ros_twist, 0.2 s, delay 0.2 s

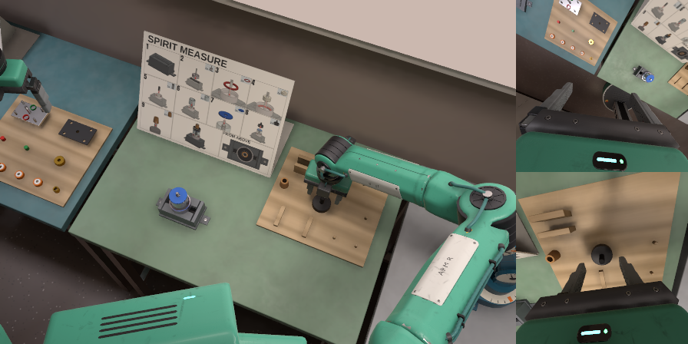R 604 -243 74, -1 1 -100, -33 -94 0, 64. L 605 420 433, 1 -1 -100, 0 -100 1, 110. Base. Camera 30 -101 1326, 45 2 -89, 6 -100 0

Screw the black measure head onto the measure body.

right_twist: {linear: {x: -0.001, y: -0.003, z: -0.079}, angular: {x: 0.00, y: 0.00, z: 0.00}}
right_gripper: {position: 0.064}
left_twist: {linear: {x: -0.002, y: 0.000, z: 0.001}, angular: {x: 0.00, y: 0.00, z: 0.00}}
left_gripper: {position: 0.110}
cmd_vel: {linear: {x: 0.000, y: 0.000}, angular: {z: 0.00}}
